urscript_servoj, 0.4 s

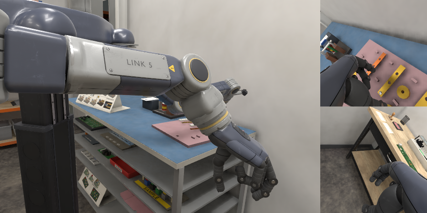R joints 65 97 -94 113 64 -60 58, 492 -241 175, 1 0 -100, 100 0 1, 49, tips 15 14 125, 24 79 126, 6 78 125, -10 40 66, -21 40 60. L joints 21 58 25 44 -57 -90 75, 501 588 61, 0 0 -100, 45 -89 0, 50, tips 15 -5 126, 20 -91 127, 5 -49 103, -10 -40 66, -21 -39 59. Torso joints 620. Base. Camera 411 -642 428, -19 95 -25, 98 20 4
servoj([1.1334, 1.6959, -1.6488, 1.9723, 1.1088, -1.0462, 1.0088]) # right
rq_move(125) # right
set_thumb([0.015, 0.014, 0.125]) # right
set_index([0.024, 0.079, 0.126]) # right
set_middle([0.006, 0.078, 0.125]) # right
set_ring([-0.010, 0.040, 0.066]) # right
set_little([-0.021, 0.040, 0.060]) # right
servoj([0.3692, 1.0086, 0.4404, 0.7717, -1.0031, -1.5654, 1.3171]) # left
rq_move(123) # left
set_thumb([0.015, -0.005, 0.126]) # left
set_index([0.020, -0.091, 0.127]) # left
set_middle([0.005, -0.049, 0.103]) # left
set_ring([-0.010, -0.040, 0.066]) # left
set_little([-0.021, -0.039, 0.059]) # left
set_torso([0.620])
set_base([0.000, 0.000, 0.0000])

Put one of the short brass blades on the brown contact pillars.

rq_move(124) # right
set_thumb([0.015, 0.014, 0.124]) # right
set_little([-0.022, 0.040, 0.059]) # right
rq_move(63) # left
set_thumb([0.015, 0.013, 0.123]) # left
set_index([0.015, -0.106, 0.124]) # left
set_middle([0.006, -0.043, 0.075]) # left
set_base([0.000, 0.000, -0.0004])
